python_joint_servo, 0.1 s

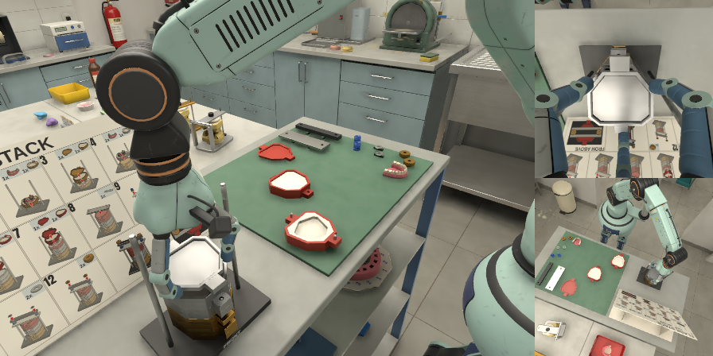R joints -50 31 80 -7 64 -6, 362 432 135, 1 -1 -100, 51 86 0, 92, tips 0 -51 146, 38 22 146, -59 33 148. Torso joints 280. Base. Camera 49 588 476, 59 -61 -53, -74 -67 -5
arm.servo_j([-0.877, 0.546, 1.395, -0.122, 1.118, -0.111])
arm.gripper.move(0.092)
arm.move_thumb(0.000, -0.051, 0.146)
arm.move_index(0.038, 0.022, 0.146)
arm.move_middle(-0.059, 0.033, 0.148)
torso.move(0.280)
base.move(0.000, 0.000, 0.000)

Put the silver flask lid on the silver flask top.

arm.servo_j([-0.874, 0.548, 1.405, -0.123, 1.104, -0.113])
arm.gripper.move(0.078)
arm.move_thumb(0.000, -0.022, 0.140)
arm.move_index(-0.004, 0.004, 0.128)
arm.move_middle(-0.010, 0.008, 0.140)
